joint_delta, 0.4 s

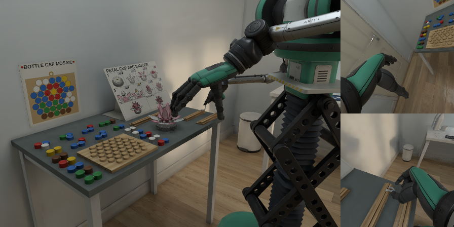R joints -33 13 11 118 -32 -85 140, 241 -476 76, 46 -34 -82, -61 -80 -1, 11, tips 15 28 124, 15 65 125, 7 43 74, -10 40 66, -22 39 59. L joints 12 93 -27 136 36 -52 69, 415 292 277, 14 1 -99, -99 -4 -14, 96, tips 15 12 123, 21 -106 124, 4 -106 125, -13 -107 122, -28 -104 102. Torso joints 358. Base. Camera 509 880 476, -4 -95 -32, -100 4 1

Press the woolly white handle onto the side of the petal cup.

R510501496464496530510501t500500500i500500500m500500500r500500500l501500501
